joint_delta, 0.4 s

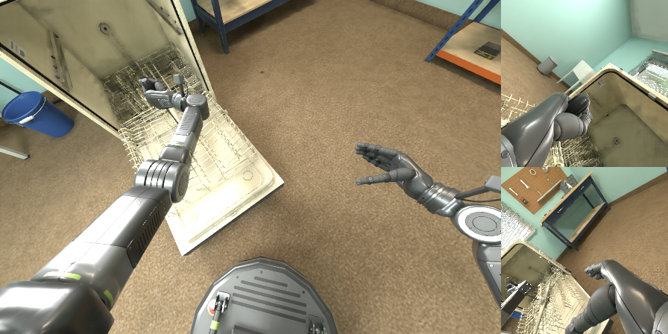R joints 24 44 -4 113 92 -36 37, 561 -192 375, 11 97 -23, 98 -14 -15, 96, tips 15 -12 123, 21 106 124, 4 106 125, -13 107 122, -28 104 102. L joints 81 11 -7 30 94 73 10, 785 524 414, 75 66 5, 66 -75 -9, 0, tips 35 -72 99, 19 -41 67, 5 -37 65, -10 -37 59, -21 -30 63. Torso joints 6. Camera 327 17 802, 39 17 -91, 18 -98 -11

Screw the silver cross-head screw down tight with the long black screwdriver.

R502501499502497500504500t500500500i500500500m500500500r500500500l500500500 L349562483753581322429500t498489490i500499494m500497496r500497498l501500500 T499
